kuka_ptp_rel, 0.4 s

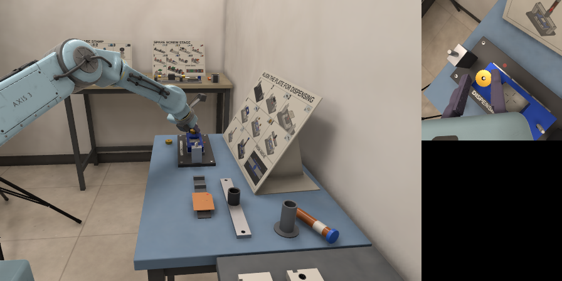R joints 21 67 -25 58 36 21 156, 737 -440 62, 53 -43 -73, -63 -78 0, 35. Torso joints 544. Camera -252 -386 436, 92 -10 -39, -10 -99 2

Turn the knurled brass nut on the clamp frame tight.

PTP_REL {A1 13.44, A2 0.99, A3 21.07, A4 -6.67, A5 -3.06, A6 8.98, A7 -34.38}
